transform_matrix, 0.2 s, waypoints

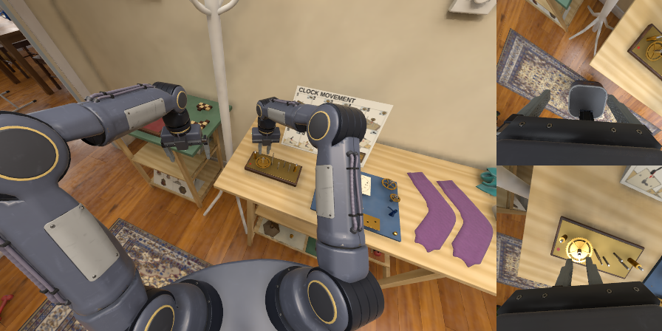R 611 -143 119, 0 0 -100, -8 -100 0, 24. L 496 142 250, 0 0 -100, 0 -100 0, 110. Base. Camera 50 -9 736, 62 -7 -78, -11 -99 0
right matrix: 0.997 -0.079 0.003 0.611 -0.079 -0.997 0.004 -0.143 0.003 -0.004 -1.000 0.119; gripper: 0.024
left matrix: 1.000 0.000 -0.002 0.496 0.000 -1.000 0.001 0.142 -0.002 -0.001 -1.000 0.250; gripper: 0.110
base: 0.000 0.000 0.000

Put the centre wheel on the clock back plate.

right matrix: 0.997 -0.079 0.001 0.594 -0.079 -0.997 -0.005 -0.192 0.002 0.005 -1.000 0.147; gripper: 0.032
left matrix: 1.000 0.000 0.000 0.496 0.000 -1.000 0.000 0.142 0.000 0.000 -1.000 0.250
